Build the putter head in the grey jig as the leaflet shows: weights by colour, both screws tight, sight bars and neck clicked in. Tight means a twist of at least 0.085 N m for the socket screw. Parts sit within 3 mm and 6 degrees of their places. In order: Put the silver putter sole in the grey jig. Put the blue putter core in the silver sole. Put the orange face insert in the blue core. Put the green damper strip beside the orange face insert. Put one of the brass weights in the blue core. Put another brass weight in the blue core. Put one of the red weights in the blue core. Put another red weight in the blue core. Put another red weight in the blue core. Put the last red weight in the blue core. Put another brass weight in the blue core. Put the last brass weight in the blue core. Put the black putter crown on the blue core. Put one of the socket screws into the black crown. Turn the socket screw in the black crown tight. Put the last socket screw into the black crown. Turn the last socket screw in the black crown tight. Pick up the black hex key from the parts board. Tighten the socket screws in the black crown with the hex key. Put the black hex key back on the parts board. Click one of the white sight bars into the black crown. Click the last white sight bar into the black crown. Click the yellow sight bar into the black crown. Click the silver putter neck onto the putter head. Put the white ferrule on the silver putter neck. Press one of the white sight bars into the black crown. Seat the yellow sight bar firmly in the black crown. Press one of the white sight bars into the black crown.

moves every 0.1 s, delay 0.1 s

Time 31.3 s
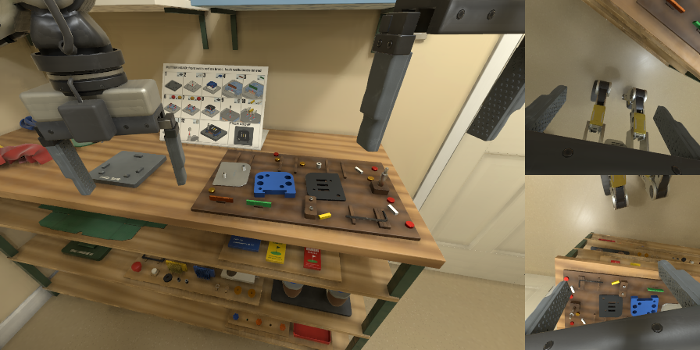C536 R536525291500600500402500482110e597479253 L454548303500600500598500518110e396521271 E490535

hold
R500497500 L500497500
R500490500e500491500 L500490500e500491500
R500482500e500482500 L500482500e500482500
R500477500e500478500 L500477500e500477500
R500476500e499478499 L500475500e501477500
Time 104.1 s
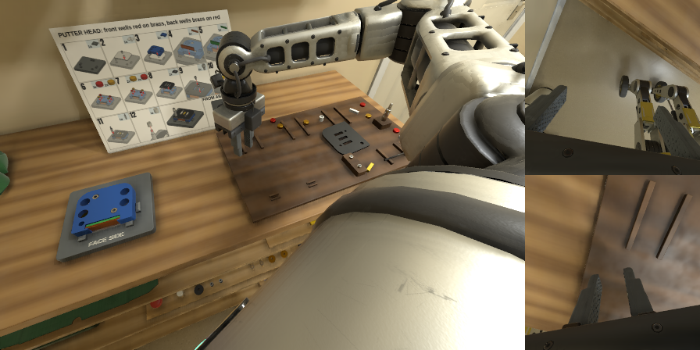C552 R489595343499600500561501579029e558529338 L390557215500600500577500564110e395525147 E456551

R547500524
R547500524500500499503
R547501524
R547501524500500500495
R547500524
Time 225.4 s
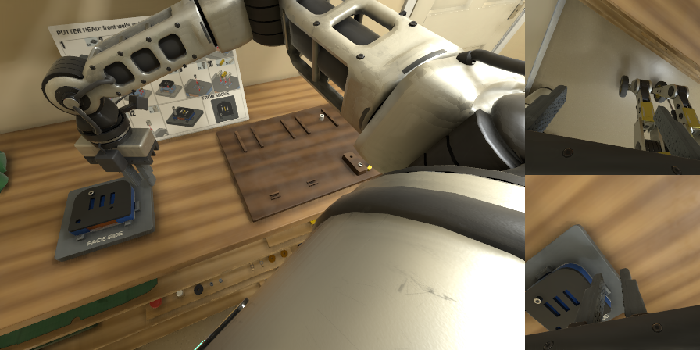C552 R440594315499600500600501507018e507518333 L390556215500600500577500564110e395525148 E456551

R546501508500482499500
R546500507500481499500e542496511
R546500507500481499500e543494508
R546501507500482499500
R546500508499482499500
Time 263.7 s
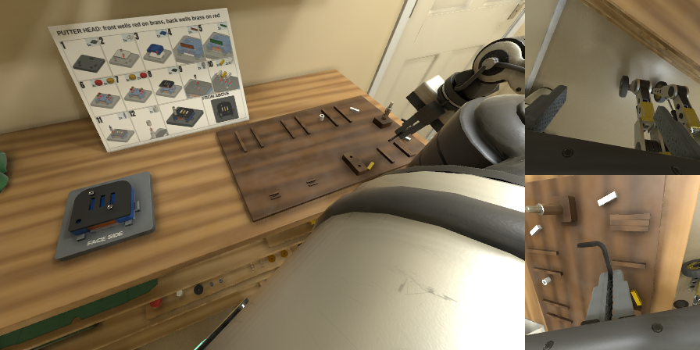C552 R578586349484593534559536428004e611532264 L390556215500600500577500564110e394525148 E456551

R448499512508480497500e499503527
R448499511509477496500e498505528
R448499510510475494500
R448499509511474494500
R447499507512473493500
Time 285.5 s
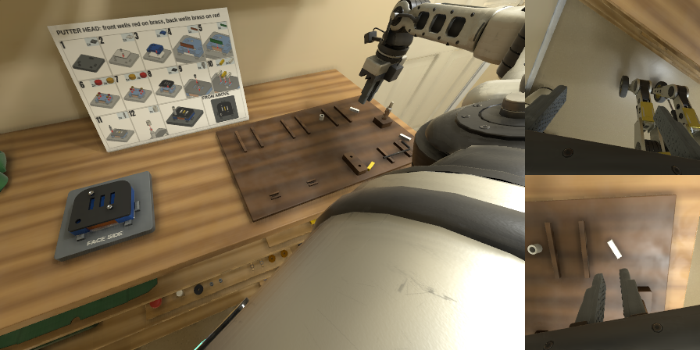C552 R575593395495600504577501564019e584532323 L390555215500600500577500564110e395525148 E456551

R498512509498484496500
R500510504500491497500
R501506501500496499500
hold
hold
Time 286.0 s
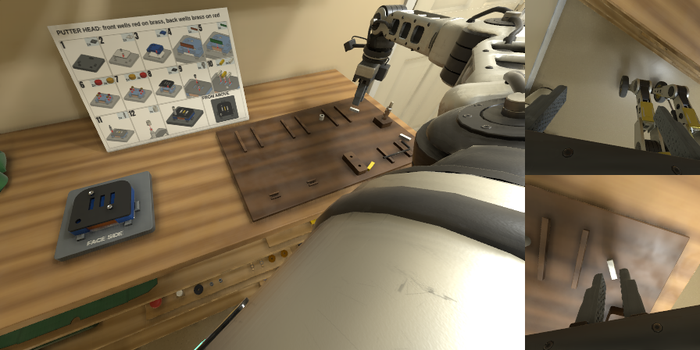C552 R574598399499600500561501579019e579534327 L390555215500600500577500564110e395525148 E456551

R500506500
R500513499
R500515499
R500513500
R500508500
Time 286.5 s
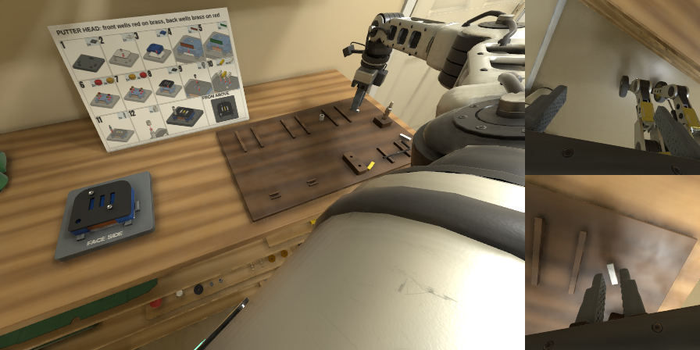C552 R574603398499600500561501579019e578536328 L390555215500600500577500564110e395525148 E456551

hold
R500500500
R500500500500500500481
hold
hold
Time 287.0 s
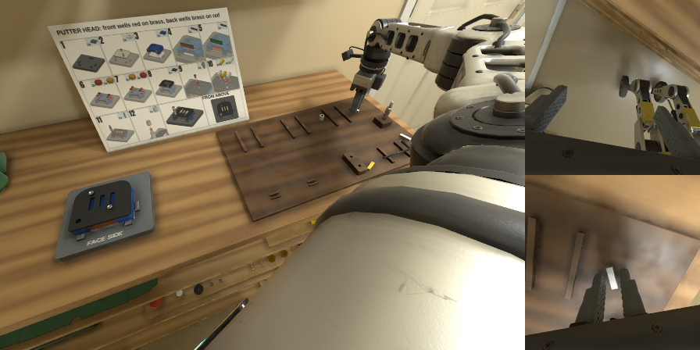C552 R574605399499600500561501579007e578536328 L390555215500600500577500564110e395525148 E456551

hold
R500499500
R500495500
R500491500
R500493500
hold
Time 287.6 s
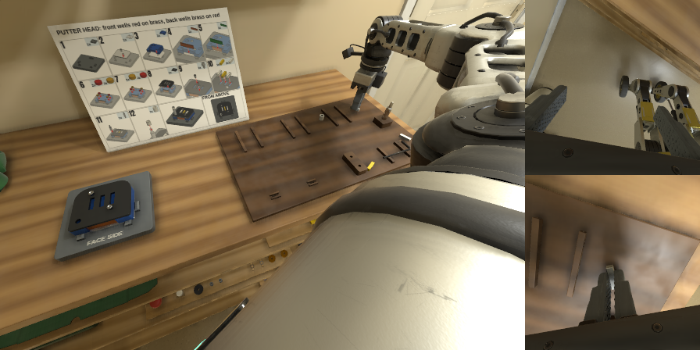C552 R574602398499600500561501579007e579535327 L390555215500600500577500564110e395525148 E456551

hold
R500495500
R498488499500501500500
R490480495500503500500
R479477489500504500500
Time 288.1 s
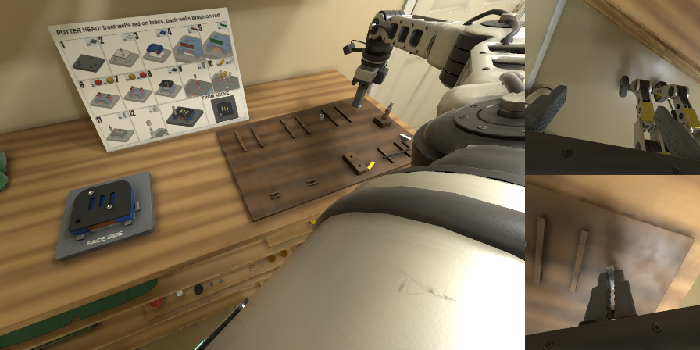C552 R573598398499600500562501578007e580534326 L390555215500600500577500564110e395525148 E456551

R467483482500504500500
R457493475500504500500
R453498473499504500500
R453499473499505500500
R452500473499505500500
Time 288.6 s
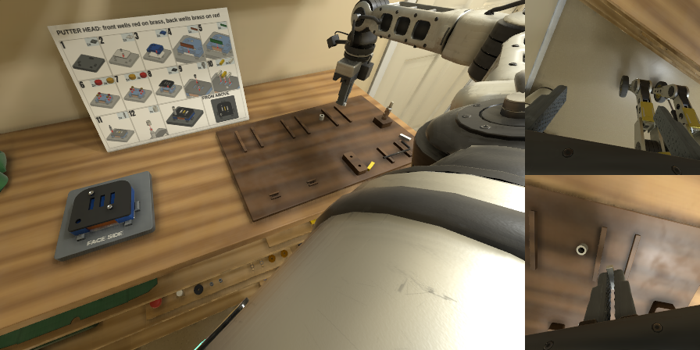C552 R555592388500600500567500574007e585531323 L390555215500600500577500564110e394525148 E456551

R452501473500504501500
R452501473500504501500
R452500474499504500500
R452500474499505500500e486504512
R453500474500505500500e484503512
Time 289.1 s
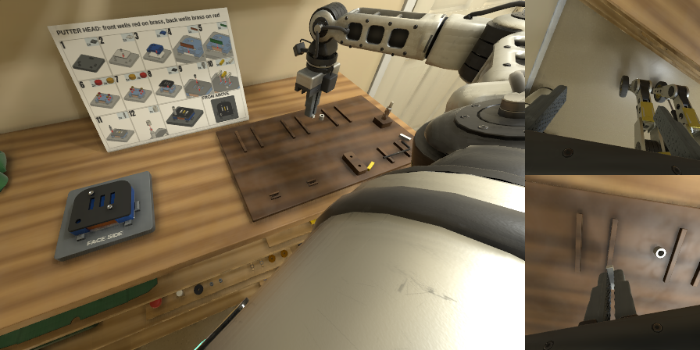C552 R526592372500600500574500567007e580533326 L390555215500600500577500564110e395525148 E456551

R453499474500504501500e479504514
R453499473499504500500
R453499473500504500500
R452500473500504500500
R452500473500505501500
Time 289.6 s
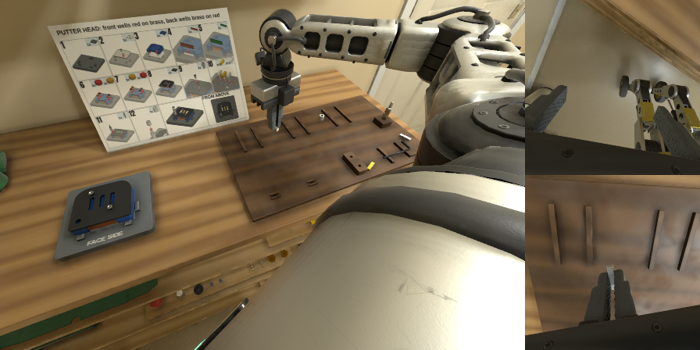C552 R500592357500600500579500561007e566536334 L390555215500600500577500564110e395525148 E456551

R453500473500505501500
R454500473500504500500
R453500473500504500500
R452499473500504500500e455504507
R453499473500504500500e453502504
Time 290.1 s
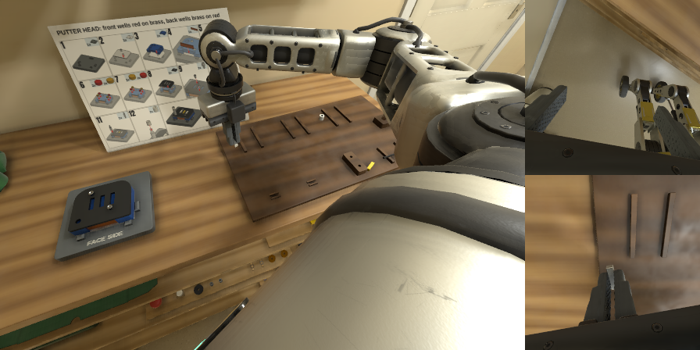C552 R474592342500600500584500554007e544541339 L390555215500600500577500564110e395525148 E456551

R453499473500504501500
R453500474500505501500
R453499474500505500500
R452499474500504500500
R453500474500504501500
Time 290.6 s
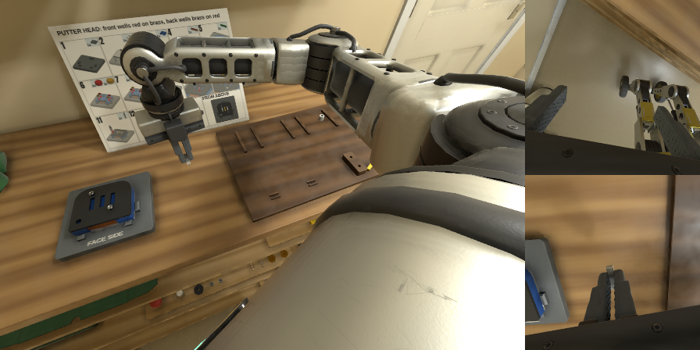C552 R449592327500600500588500547007e517542337 L390556215500600500577500564110e395525148 E456551

R454500474500504501500
R454499473500504501500
R453499473500504501500
R453500473500504500500
R454501474500504500500
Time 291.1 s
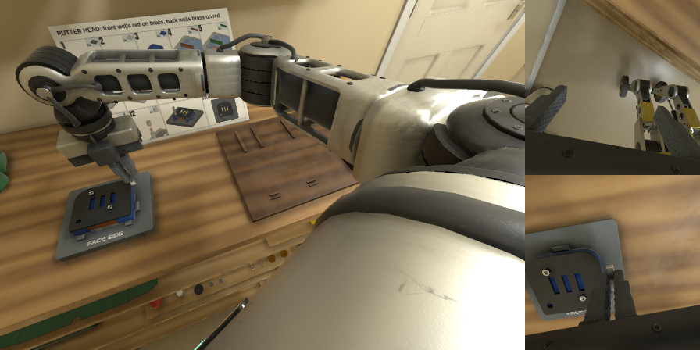C552 R426591314500600500591500541007e496542328 L390556215500600500577500564110e395525148 E456551

R462503479501504501500
R471507485501503501500
R484510492500502501500
R495510498
R500507501
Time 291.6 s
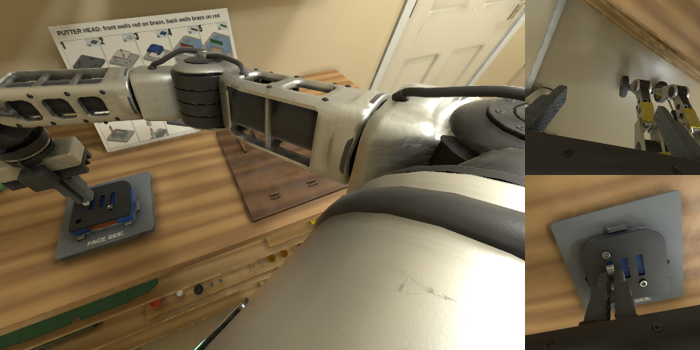C552 R408595304500600500594500535007e479541313 L390556215500600500577500564110e395525148 E456551

hold
hold
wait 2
R500501500
R500503500
R501505500
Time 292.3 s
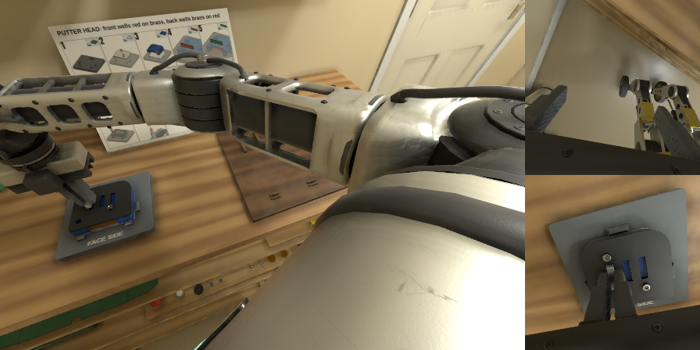C552 R408596304499600500594501535007e480542313 L390556215500600500577500564110e395525148 E456551

R501504500
R500502500
hold
hold
R500503500
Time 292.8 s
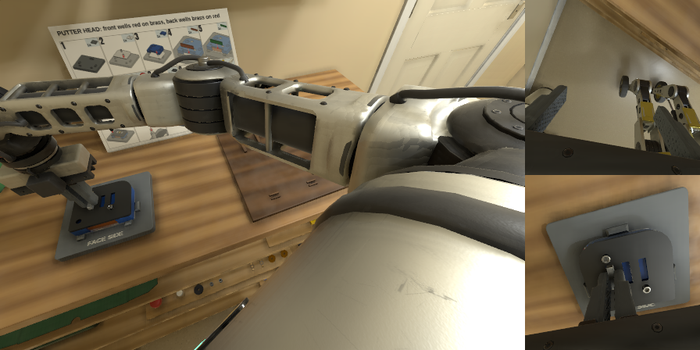C552 R408598304500600500594500535007e480543313 L390556215500600500577500564110e395525148 E456551

R500504500
R500505500
R500505500
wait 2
R500504501
R500502501500500499515
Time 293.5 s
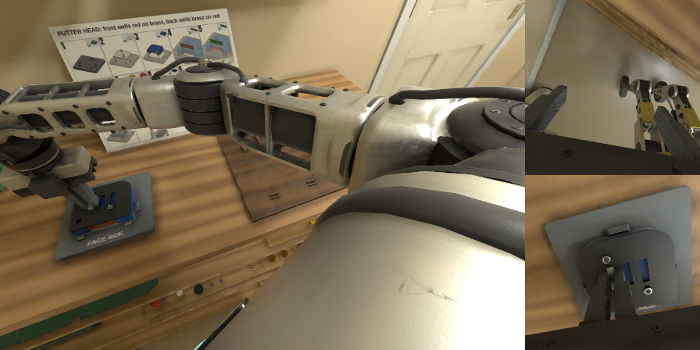C552 R408598304499600500594501535007e480543313 L390556215500600500577500564110e394525148 E456551

R500502501500500499508
hold
hold
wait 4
R500496500
R502491500500499500500
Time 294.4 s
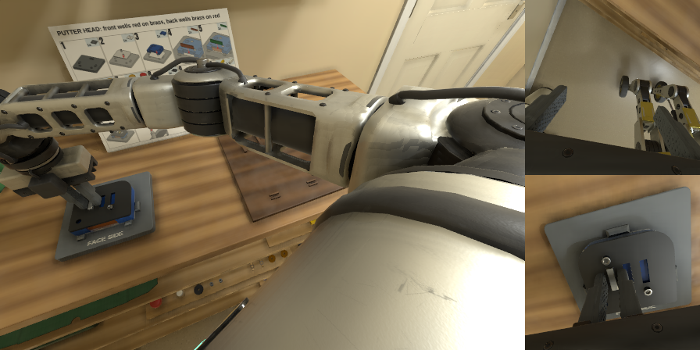C552 R408599304500600500594500535015e479543312 L390556215500600500577500564110e395525148 E456551

R514489504
R530491508500498500500
R542495513500497500500
R548498515500497500500
R551500515500497500500
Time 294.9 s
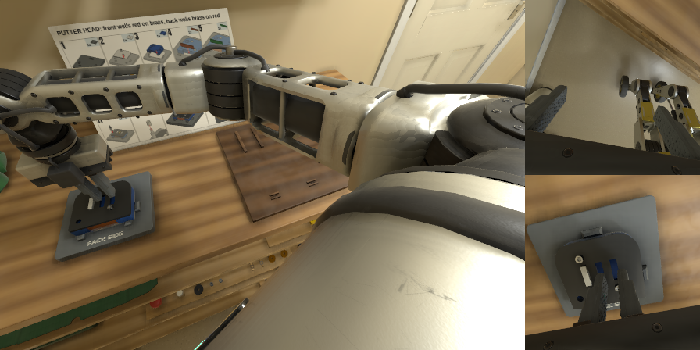C552 R422594308499600501592500538015e495543326 L390556215500600500577500564110e395525148 E456551

R551500515499497499500
R551501516499497499500
R551501516500497499500
R551501517500497500500
R551500517499497500500
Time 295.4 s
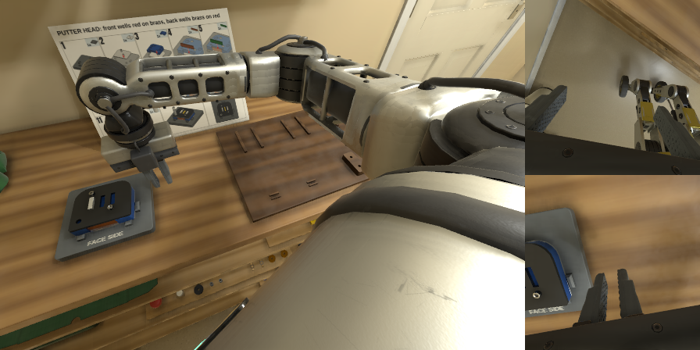C552 R447595316499600501590500543015e516544336 L390556215500600500577500564110e395525148 E456551

R551500516499497499500
R551500515500497499500
R551501515500497499500
R551501515500497499500
R550500515500497500500
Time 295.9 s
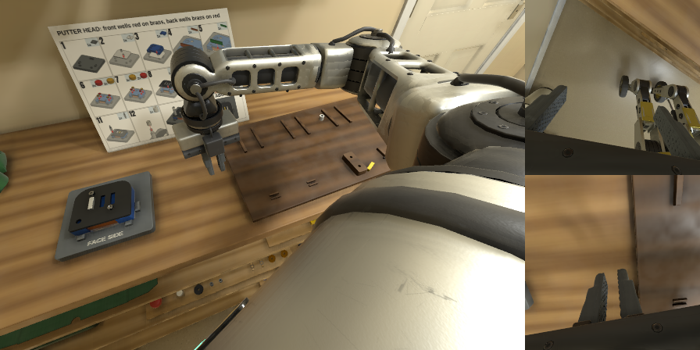C552 R475595325499600500588500548015e546542339 L390556215500600500577500564110e395525148 E456551

R550500515500497500500
R550500516500497499500
R550499516499497499500
R550500515499497500500
R550500515500497500500
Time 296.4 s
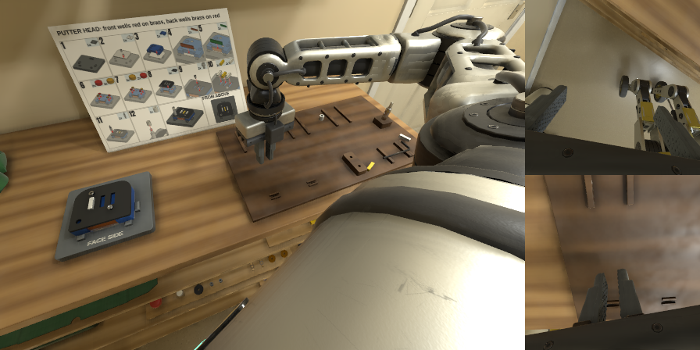C552 R502595333500600500585500553015e574536330 L390556215500600500577500564110e395525148 E456551

R551500516500497499500
R551500516500497499500
R551501516500497500500e530485467
R551500516500497500500
R551500515500497500500
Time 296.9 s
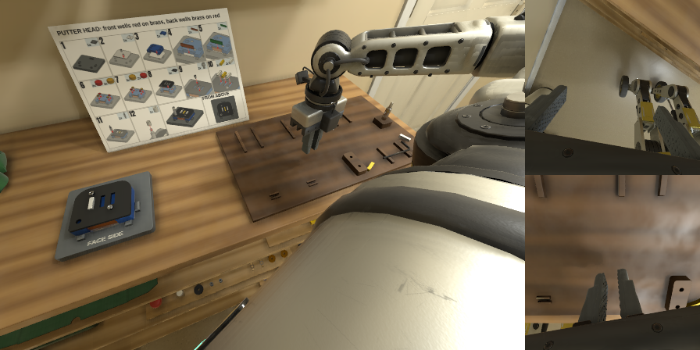C552 R533595343499600500582501558015e597525309 L390556215500600500577500564110e395525148 E456551

R551500514500497500500
R551500515500497499500
R551501517500497499500
R550501517501497500500e508496482
R550500516501497500500e506497485
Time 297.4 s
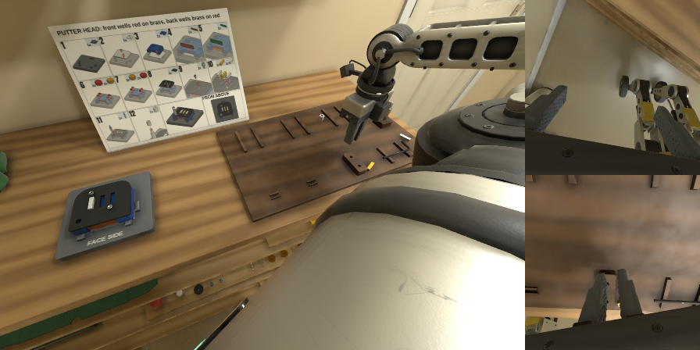C552 R561595352500600500578501562015e604519296 L390556215500600500577500564110e395525148 E456551

R550499515500497500500e504500490
R550499515500497499500
R550500516500497499500
R549501515500497500500
R544503514500497500500
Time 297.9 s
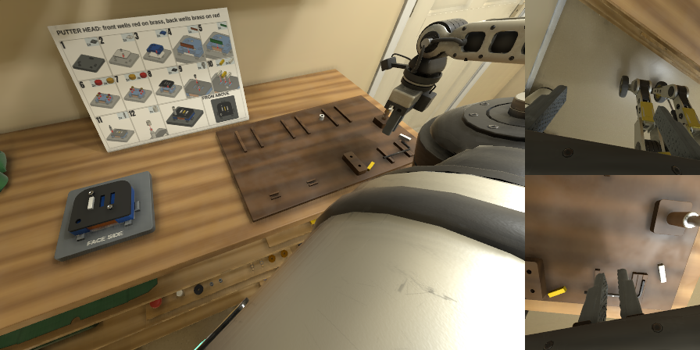C552 R588594360500600500575501566015e605519294 L390555215500600500577500564110e395525148 E456551

R536505512501497499500
R522508508
R510509503500499500500
R503506501
hold
